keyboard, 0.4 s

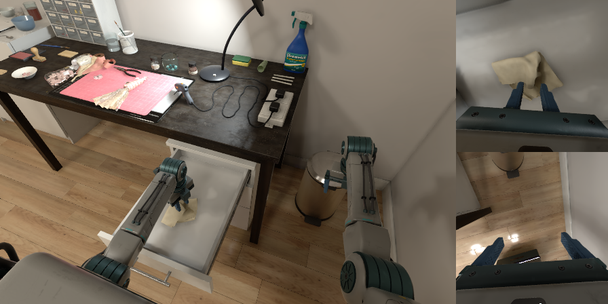R 394 702 474, 14 99 -7, 86 -16 -48, 110. L -177 826 512, 0 100 0, 61 0 79, 31. Head 21 46. Camera 1371, 0 72 69, 100 0 0

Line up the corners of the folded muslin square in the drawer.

L> a1 w1 q1
